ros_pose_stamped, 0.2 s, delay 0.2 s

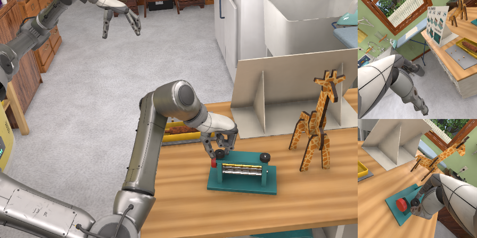R 705 -125 113, 1 1 -100, 100 8 1, 12, tips 15 30 134, 17 68 136, 7 48 67, -12 47 60. L 490 464 266, 0 0 -100, -100 0 0, 104, tips 9 10 133, 25 -112 135, 6 -113 135, -11 -113 131. Camera 510 -903 758, 10 83 -55, 98 -17 -8
right_pose: {position: {x: 0.7052, y: -0.1246, z: 0.1132}, orientation: {x: 0.677, y: 0.735, z: 0.008, w: 0.000}}
right_gripper: {position: 0.0122}
right_thumb: {thumb_x: 0.0152, thumb_y: 0.0300, thumb_z: 0.1343}
right_index: {index_x: 0.0167, index_y: 0.0684, index_z: 0.1358}
right_middle: {middle_x: 0.0071, middle_y: 0.0484, middle_z: 0.0672}
right_ring: {ring_x: -0.0115, ring_y: 0.0471, ring_z: 0.0600}
left_pose: {position: {x: 0.4901, y: 0.4637, z: 0.2661}, orientation: {x: 0.707, y: -0.707, z: 0.000, w: 0.001}}
left_gripper: {position: 0.1037}
left_thumb: {thumb_x: 0.0088, thumb_y: 0.0099, thumb_z: 0.1331}
left_index: {index_x: 0.0249, index_y: -0.1125, index_z: 0.1348}
left_middle: {middle_x: 0.0065, middle_y: -0.1126, middle_z: 0.1353}
left_ring: {ring_x: -0.0114, ring_y: -0.1133, ring_z: 0.1313}

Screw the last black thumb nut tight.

right_pose: {position: {x: 0.7053, y: -0.1243, z: 0.1134}, orientation: {x: 0.677, y: 0.736, z: 0.008, w: 0.000}}
right_gripper: {position: 0.0226}
right_thumb: {thumb_x: 0.0138, thumb_y: 0.0230, thumb_z: 0.1344}
right_index: {index_x: 0.0163, index_y: 0.0764, index_z: 0.1360}
right_middle: {middle_x: 0.0071, middle_y: 0.0479, middle_z: 0.0722}
right_ring: {ring_x: -0.0110, ring_y: 0.0451, ring_z: 0.0645}
left_pose: {position: {x: 0.4901, y: 0.4640, z: 0.2659}, orientation: {x: 0.707, y: -0.707, z: 0.000, w: 0.002}}
